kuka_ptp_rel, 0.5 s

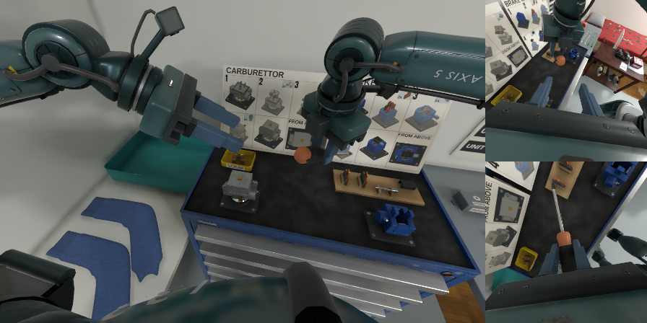R joints 104 23 -94 98 -87 91 124, 463 -59 185, 16 -6 -99, -75 -66 -8, 27. L joints 101 73 -81 136 -68 45 -8, 358 102 285, 29 -78 -56, -94 -34 -1, 52. Torso joints 501. Base. Head 15 44. Camera 108 21 473, 69 18 -70, 25 -97 0

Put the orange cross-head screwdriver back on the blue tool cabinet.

R: PTP_REL {A1 -1.22, A2 -0.60, A3 -9.98, A4 10.83, A5 -20.09, A6 -7.29, A7 -14.06}
R: GRIP(0.0)
L: PTP_REL {A1 0.09, A2 2.94, A3 1.04, A4 1.25, A5 2.47, A6 1.00, A7 -1.88}
